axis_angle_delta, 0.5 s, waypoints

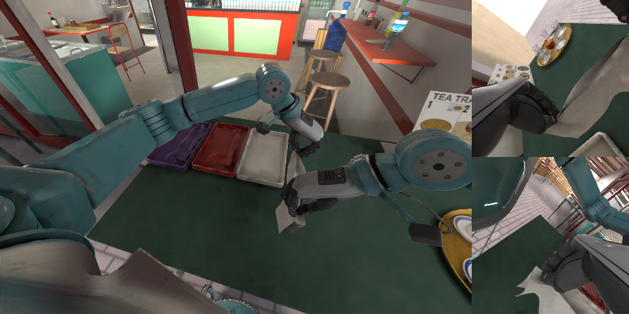R 361 3 184, -2 9 -100, -21 97 9, 0, tips 16 43 123, 23 53 125, 3 53 124. L 543 46 183, 17 4 -98, -24 97 0, 0, tips 12 -47 121, 22 -56 125, 4 -58 125. Base. Head 28 46. Camera 144 38 531, 61 33 -72, 47 -88 0

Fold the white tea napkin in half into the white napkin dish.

right position: 3.5 6.2 0.5; rotation: 0.94 0.04 -0.33 5.4; thumb: 0.3 2.6 -1.4; index: -0.4 -1.9 -0.9; middle: 0.2 -0.9 -0.5
left position: 3.5 6.1 0.4; rotation: 0.24 -0.97 -0.01 9.4; thumb: 0.7 -2.1 -1.1; index: -0.2 1.9 -0.8; middle: 0.0 0.9 -0.4
